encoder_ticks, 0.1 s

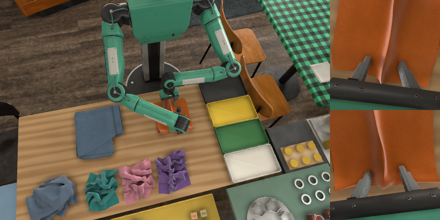R joints 65 11 -77 66 -104 96 -127, 620 -21 16, -25 0 -97, 0 100 0, 60. L joints 60 17 -89 112 -135 93 93, 456 -20 16, 26 0 -97, 0 -100 0, 60. Torso joints 646. Base. Camera 1034 -239 1293, -39 13 -91, 25 97 3
2792,2168,1175,2794,868,3141,604,60,2729,2245,1030,3319,510,3111,3102,60,646,0,0,2048

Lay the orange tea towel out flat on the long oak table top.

2789,2167,1173,2790,867,3138,601,56,2725,2248,1026,3316,506,3105,3101,56,645,0,0,2048
